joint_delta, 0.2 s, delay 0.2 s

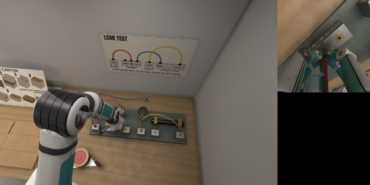R joints -7 41 120 0 14 -1, 510 53 95, 8 1 -100, 99 14 8, 9, tips 0 -12 145, 13 -4 145, 8 10 146, -7 10 146, -11 -4 146. Torso joints 788. Base. Camera 235 -199 1069, 49 19 -85, 37 -93 0

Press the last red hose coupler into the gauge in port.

R500487504502507499520t500527479i464511467m477469465r523469465l536512466 B500500500
